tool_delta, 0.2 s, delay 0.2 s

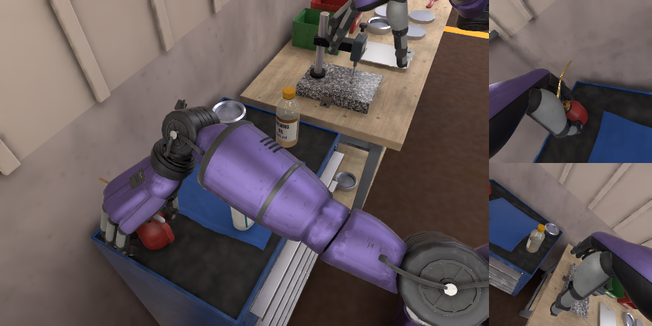R 321 529 885, 0 100 0, -87 0 49, 168, tips 26 -18 216, 37 182 218, 7 183 219, -22 184 213, -49 181 180. L -283 711 459, -3 100 8, 94 0 35, 72, tips 26 -33 218, 37 -130 220, 7 -131 219, -22 -130 213, -48 -132 191. Camera 784, -5 74 67, 100 6 0

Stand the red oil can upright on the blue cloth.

R500500500 L500499499500500500481t501477496i499514498m501507499r500506500l500505500
